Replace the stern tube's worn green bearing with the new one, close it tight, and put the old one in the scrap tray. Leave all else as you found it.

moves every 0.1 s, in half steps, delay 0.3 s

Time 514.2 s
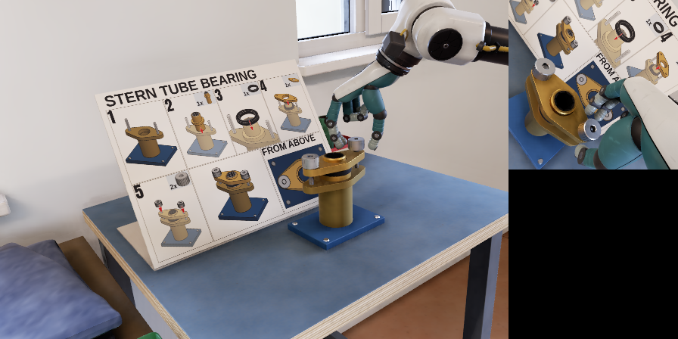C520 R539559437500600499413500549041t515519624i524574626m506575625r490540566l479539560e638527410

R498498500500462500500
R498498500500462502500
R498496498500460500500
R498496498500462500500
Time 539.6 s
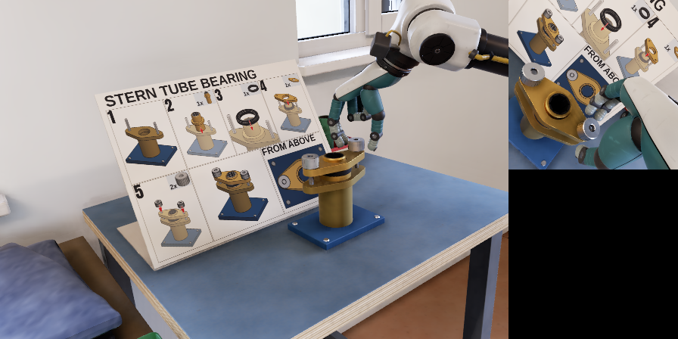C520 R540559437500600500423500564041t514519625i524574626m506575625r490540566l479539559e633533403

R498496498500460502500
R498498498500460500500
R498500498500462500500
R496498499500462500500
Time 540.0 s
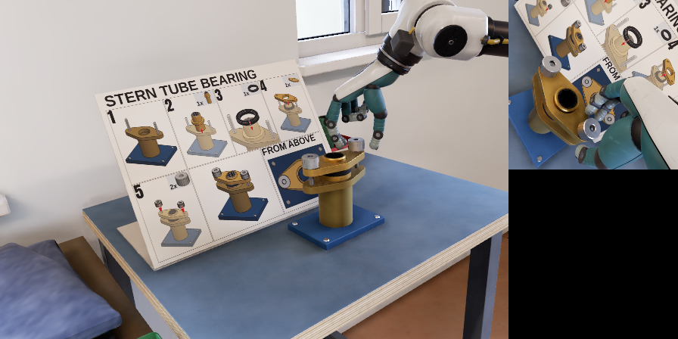C520 R539559437500600499408501540041t514519625i524574626m506575625r490540566l479539559e640522415

R496496499500460500500
R496496499500460500500
R498498498500462500500
R498498498500462502500
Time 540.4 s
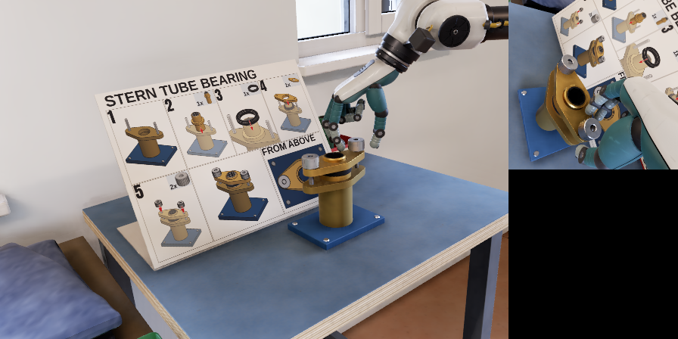C520 R539559437500600500401501513041t514519625i524574626m506575625r490540566l479539559e643510424

R498498498498462500500
R498498498498462500500
R496498497500462500500
R498496498500460500500
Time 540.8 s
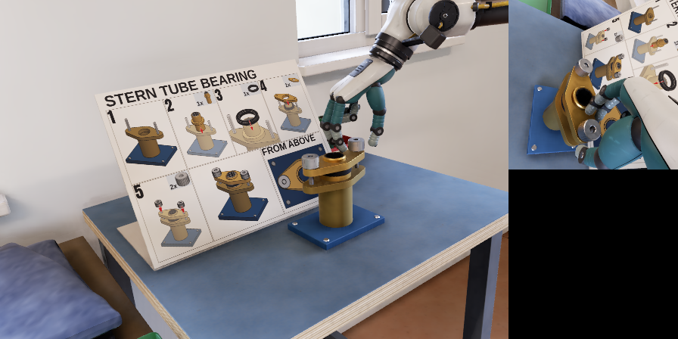C520 R539559437501600500401501487041t514519625i524574626m506575625r490540566l479539559e641503430

R499496496500460500500
R500496498500460500500
R500498500500460500500
R498498500500460500500
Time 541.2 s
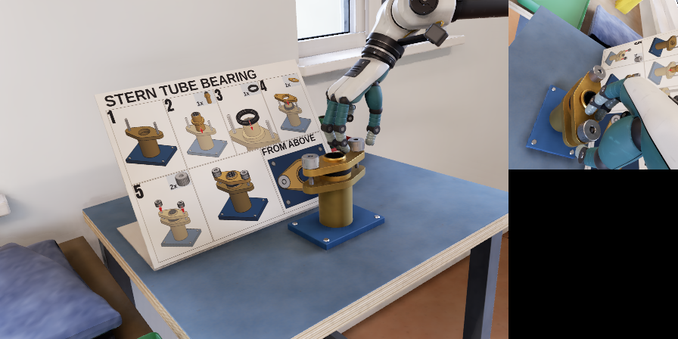C520 R539559437500600499410500457041t514519625i524574626m506575625r490540566l479539559e637504431

R498498498500462500500
R498498498500462498500
R500498498500460498500
R500496498500460500500
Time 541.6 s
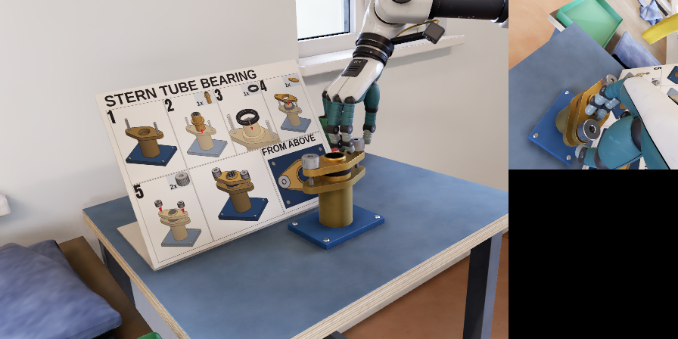C520 R539559437500600500426500433041t514519625i524574626m506575625r490540566l479539559e630509430

R500496498500462500500
R498498498500462500500
R498498498500460498500
R501496496502460498500
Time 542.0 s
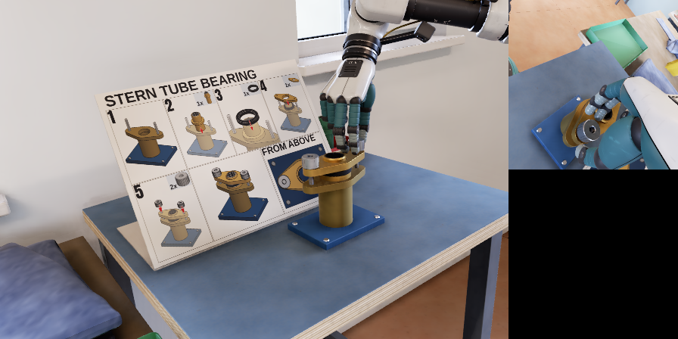C520 R539559437500600500448500415041t514519625i524574626m506575625r490540566l479539559e621515427

R501496496502470500500
R500496498500486500500
hold
hold
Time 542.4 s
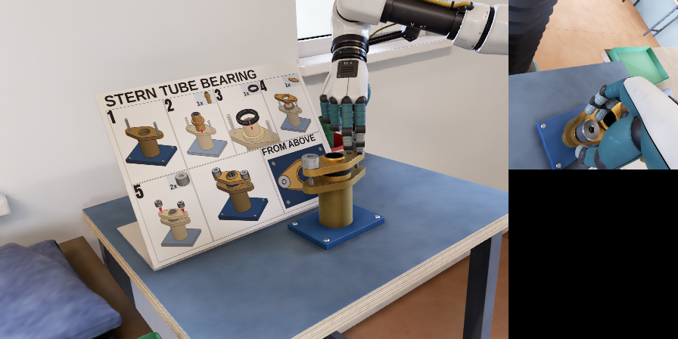C520 R539559437501600500474500403041t514519625i524574626m506575625r490540566l479539559e610519424

hold
Rt501506500i500494500m500495500
hold
Rt500506500i500494500m500495500
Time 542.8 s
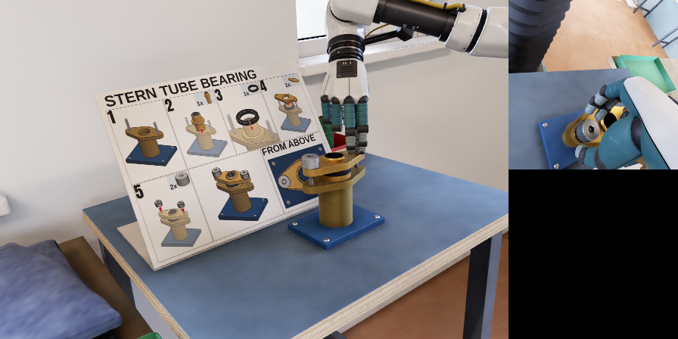C520 R539559437501600500480500402041t514519625i524574626m506575625r490540566l479539559e608520423

Rt500506500i500494500m500495500
Rt500506500i500494500m500495500
Rt500501499i500494500m500495500
Rt500500499m500495500
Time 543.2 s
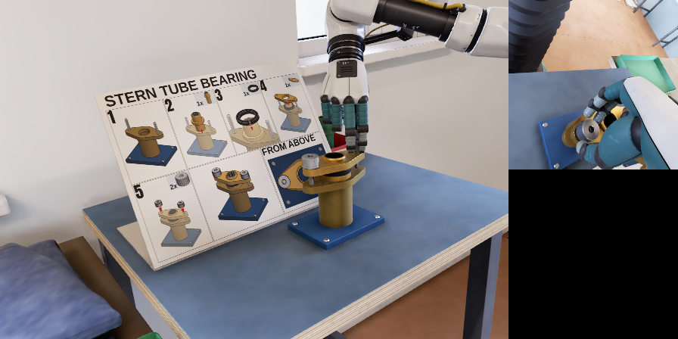C520 R539559437501600500480500402029t515525625i524568626m506570625r490540566l479539559e608520423

Ri499499499m500495500
Rt500506499i499496499m500499499
Rt501514497i499494498m500497498r500500498l500501498
Rt501515496i499493498r500500497l501500497
Ri499493498m500496498r500500497l501501497
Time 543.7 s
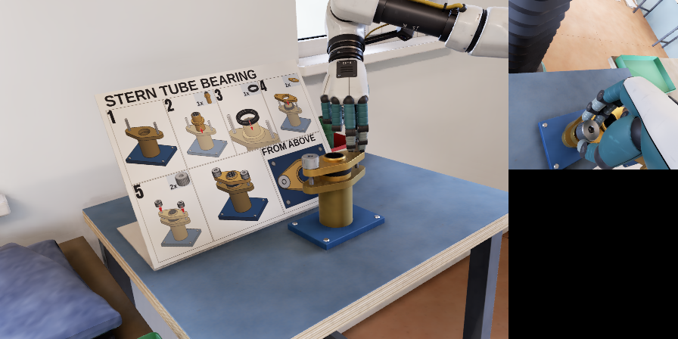C520 R539559437501600500480500402022t515525624i524563626m506563626r490540566l479539559e608520423

Rt502513497i499492498m500495498r500500497l501501497
Rr500500497
Rr500500497l500500498
R501496496
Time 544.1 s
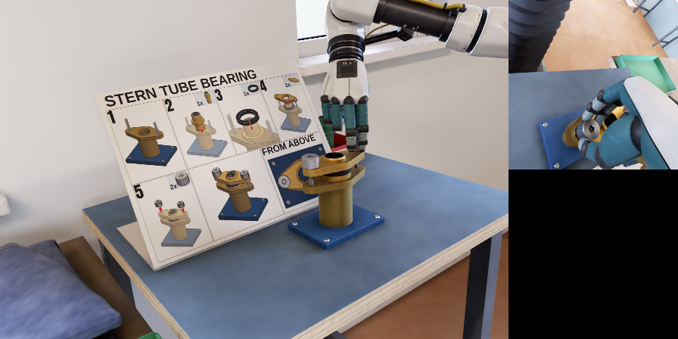C520 R539559437501600500480500402020t515528624i524563626m506563625r490540563l479540556e608520423

Rr500501497l500500498
R501496496500508500500
R500496498500522500500
R500496498500534500500i498493498r500501498l500501499
R501496496500540500500
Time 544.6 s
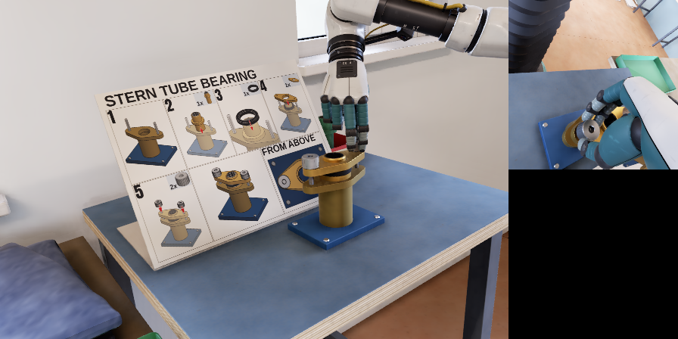C520 R539559437501600500480500402020t515528624i525562626m507563625r490540559l479540553e608520423

R501496496500540500500
R500496498500540500500r499501499l500501499
R500498498500540500500t503515496i499492498m499495498
R500498498502538500500t503513497i499493498
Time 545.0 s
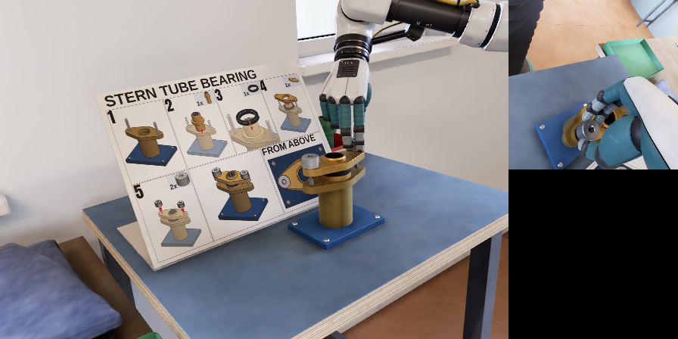C520 R539559437501600500460500409020t514527624i524562626m507563625r490542557l478541552e616517425

R500496498502538502500
R500498498500538502500t503514496r500501500
R500498498500540500500t503515496i498492497
R500496498500540500500t503516496m500494498
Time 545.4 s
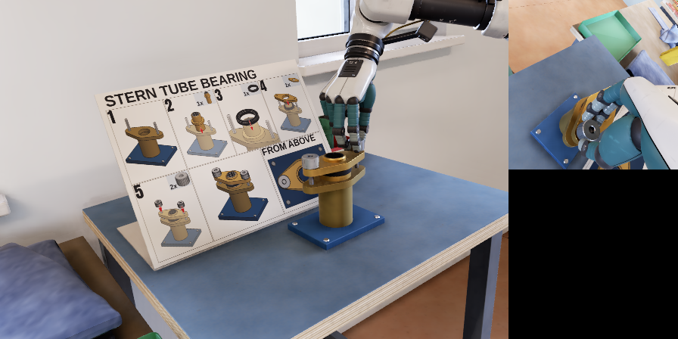C520 R539559437501600500435501424020t514528624i524562626m506563625r490542556l478542551e625513428

R500496498500540500500t503517495i498491497m500493497
R498496498500540500500t503518495i498490497
R499496496502538500500
R499496496502540500500
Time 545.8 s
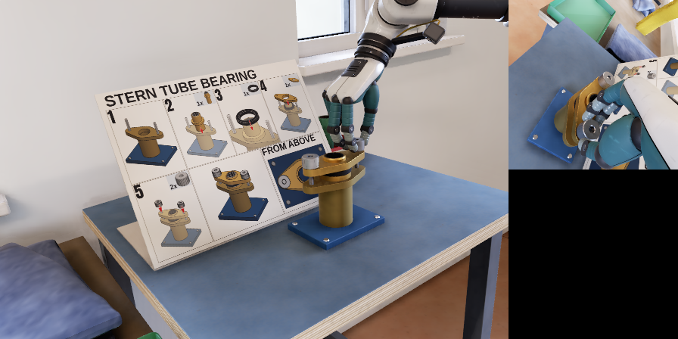C520 R539559437501600499417500445020t514528624i524563626m506563625r490543556l478542551e634507430

R500498498500540500500t503515496i499491497m500494498
R500496498500538500500t503517495i499490497m500493497
R501496496500538500500
R501498496500540500500
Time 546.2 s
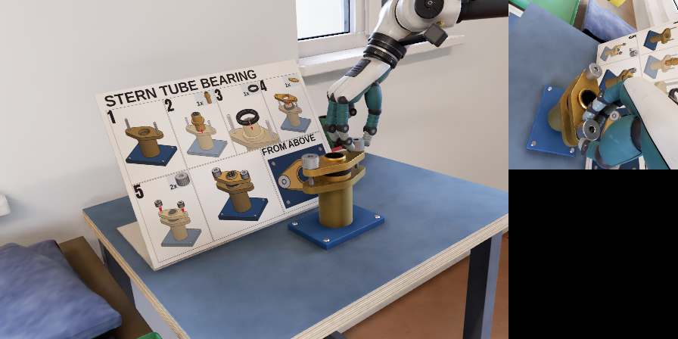C520 R539559437501600500404500471019t514528624i524563626m506563625r490543556l478542551e639503431

R499498496500540500500
R499498496502540498500
R499498496502540498500
R498498498500540500500
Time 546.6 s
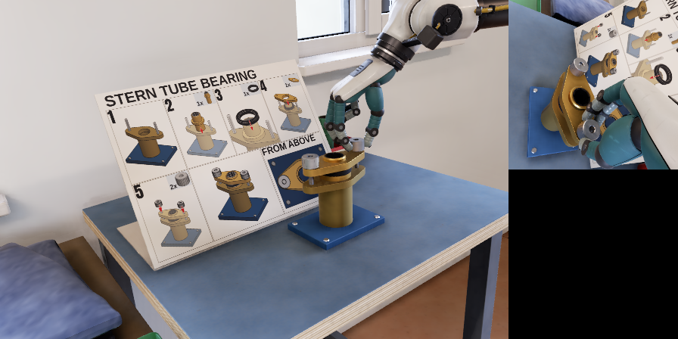C520 R539559437500600499400500498019t514529624i524562626m506563625r490543556l478542551e643505428

R498498498500540500500
R498498498500540498500
R499498496500540498500
R501498496500540498500t505517495
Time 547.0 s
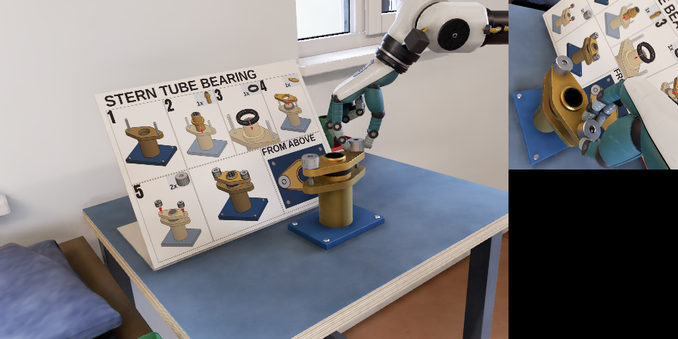C520 R539559437500600499404500527019t514529624i524562626m506564625r490543556l478542551e642516420

R501498496500540498500
R501498496500540498500
R501498496500538498500
R499498496500538498500
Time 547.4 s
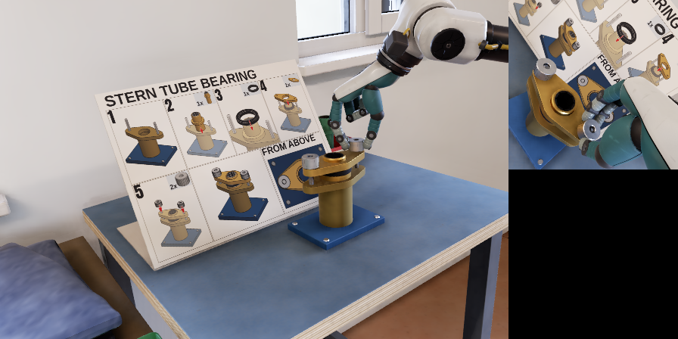C520 R539559437499600499415500553019t514529624i525563626m506564625r490543556l478542551e637528409

R499498496500540498500
R499498496500540498500
R499498496500540498500
R499498496500540498500
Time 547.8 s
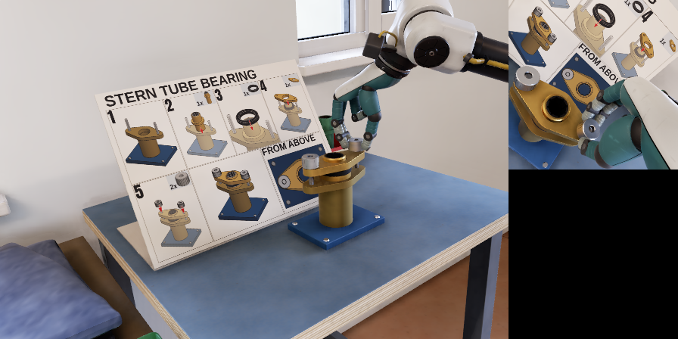C520 R539559437499600499431500572019t515529624i525563626m506564625r490543556l478542551e629537397

R499498496500540500500
R499498496500540500500
R499498496498540498500
R499498496498538498500
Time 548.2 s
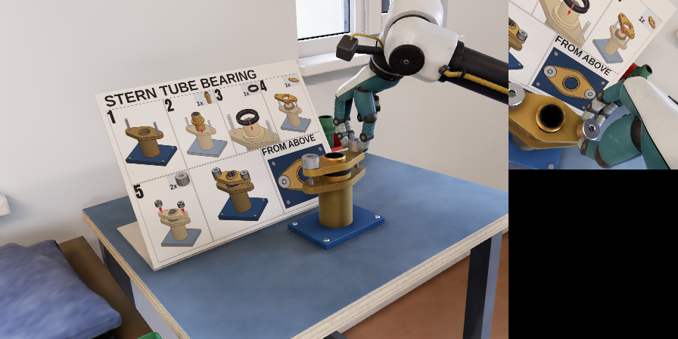C520 R539559437499600500457500590019t515529624i525563626m506564625r490543556l478542551e618543387

R499498496498538498500
R499498496500540498500
R499498496500540498500
R499498496500540500500
